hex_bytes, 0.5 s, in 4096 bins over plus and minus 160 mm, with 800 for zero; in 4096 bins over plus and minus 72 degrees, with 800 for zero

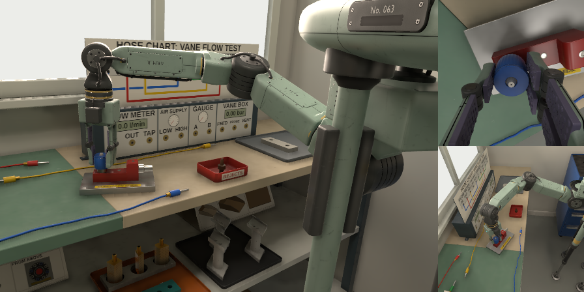R -279 314 856, 0 100 0, 100 0 -7, 34. Base. Camera 392, 2 30 95, 100 -5 0

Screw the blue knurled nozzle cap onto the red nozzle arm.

7FD7FA805809801D56BEF800800800
